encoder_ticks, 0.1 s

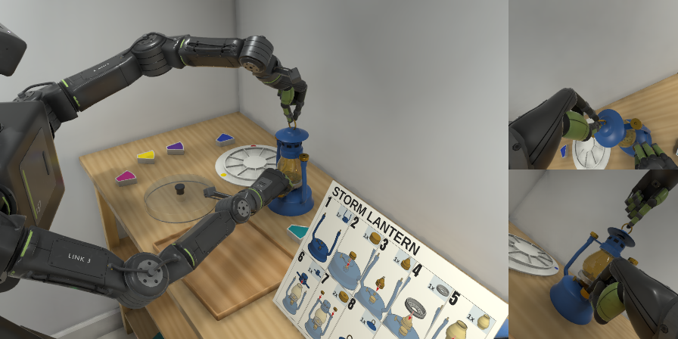R joints 56 -4 -67 57 -163 10 -149, 620 214 68, 46 52 -72, 48 53 70, 0, tips 21 44 81, 17 48 125, 6 44 74, -10 40 66, -22 38 60. L joints 109 27 -98 63 66 -88 72, 656 255 264, 1 5 -100, -78 -63 -4, 0, tips 16 -39 124, 17 -53 126, 6 -45 63, -10 -43 56, -22 -42 51. Torso joints 362. Base. Camera 482 -962 870, 5 85 -53, 100 -7 -2
2682,2005,1291,2697,197,2162,356,0,21,44,81,17,48,125,6,44,74,-10,40,66,-22,38,60,3285,2355,929,2768,2803,1046,2872,0,16,-39,124,17,-53,126,6,-45,63,-10,-43,56,-22,-42,51,362,0,0,2048

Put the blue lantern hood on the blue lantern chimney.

2676,1998,1284,2673,196,2158,354,0,21,44,81,19,36,119,6,44,74,-10,40,67,-22,39,60,3283,2356,929,2767,2803,1048,2870,0,17,-48,121,18,-44,123,6,-45,63,-10,-43,56,-22,-42,51,361,0,0,2048
